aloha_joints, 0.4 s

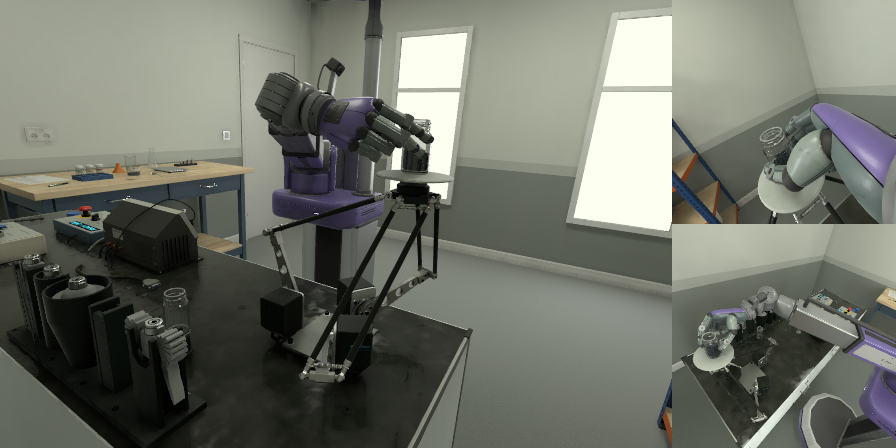R joints -31 102 223 66 -61 -3, 612 582 374, -51 73 -45, 75 64 19, 35, tips 19 21 123, 22 73 123, 2 68 125, -8 28 66, -17 31 57. Torso joints 680. Camera 1115 765 400, -82 -50 -27, -53 85 4
[-0.549, 1.786, 0.223, 1.158, -1.071, -0.057, 0.37, 0.019, 0.021, 0.123, 0.022, 0.073, 0.123, 0.002, 0.068, 0.125, -0.008, 0.028, 0.066, -0.017, 0.031, 0.057, 0.680]

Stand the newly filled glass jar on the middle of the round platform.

[-0.550, 1.786, 0.224, 1.158, -1.070, -0.057, 0.41, 0.019, 0.018, 0.122, 0.022, 0.076, 0.123, 0.000, 0.072, 0.125, -0.008, 0.028, 0.065, -0.017, 0.031, 0.057, 0.680]
